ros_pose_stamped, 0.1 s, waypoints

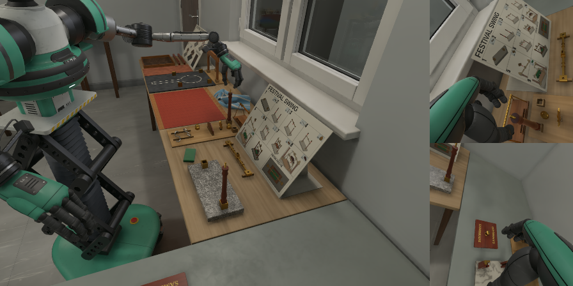R 291 -402 258, 0 0 -100, 100 0 0, 96, tips 15 -12 123, 21 106 124, 4 106 125, -13 107 122, -28 104 102. L 551 470 227, 1 0 -100, -92 40 0, 38, tips 15 -21 124, 24 -73 125, 7 -73 125, -10 -40 66, -21 -39 60. Base. Camera 643 -688 697, -12 81 -58, 99 15 1
right_pose: {position: {x: 0.2911, y: -0.4024, z: 0.2580}, orientation: {x: -0.707, y: -0.707, z: 0.000, w: 0.000}}
right_gripper: {position: 0.0960}
right_thumb: {thumb_x: 0.0150, thumb_y: -0.0120, thumb_z: 0.1231}
right_index: {index_x: 0.0211, index_y: 0.1056, index_z: 0.1242}
right_middle: {middle_x: 0.0039, middle_y: 0.1062, middle_z: 0.1253}
right_ring: {ring_x: -0.0125, ring_y: 0.1067, ring_z: 0.1216}
right_little: {little_x: -0.0282, little_y: 0.1043, little_z: 0.1022}
left_pose: {position: {x: 0.5507, y: 0.4697, z: 0.2265}, orientation: {x: -0.547, y: 0.837, z: -0.001, w: 0.003}}
left_gripper: {position: 0.0378}
left_thumb: {thumb_x: 0.0149, thumb_y: -0.0205, thumb_z: 0.1243}
left_index: {index_x: 0.0242, index_y: -0.0733, index_z: 0.1254}
left_middle: {middle_x: 0.0066, middle_y: -0.0733, middle_z: 0.1254}
left_ring: {ring_x: -0.0097, ring_y: -0.0401, ring_z: 0.0660}
left_little: {little_x: -0.0214, little_y: -0.0387, little_z: 0.0598}
base: {forward: 0.0000, left: 0.0000, turn_left: 0.000}

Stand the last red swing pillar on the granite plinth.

right_pose: {position: {x: 0.2911, y: -0.4021, z: 0.2570}, orientation: {x: -0.707, y: -0.707, z: 0.000, w: 0.000}}
left_pose: {position: {x: 0.5507, y: 0.4699, z: 0.2213}, orientation: {x: -0.546, y: 0.838, z: 0.002, w: 0.001}}
left_gripper: {position: 0.0380}
left_thumb: {thumb_x: 0.0146, thumb_y: -0.0203, thumb_z: 0.1243}
left_index: {index_x: 0.0242, index_y: -0.0724, index_z: 0.1255}
left_middle: {middle_x: 0.0066, middle_y: -0.0734, middle_z: 0.1254}
left_ring: {ring_x: -0.0098, ring_y: -0.0401, ring_z: 0.0657}
left_little: {little_x: -0.0212, little_y: -0.0386, little_z: 0.0598}
base: {forward: -0.0002, left: 0.0006, turn_left: 0.000}
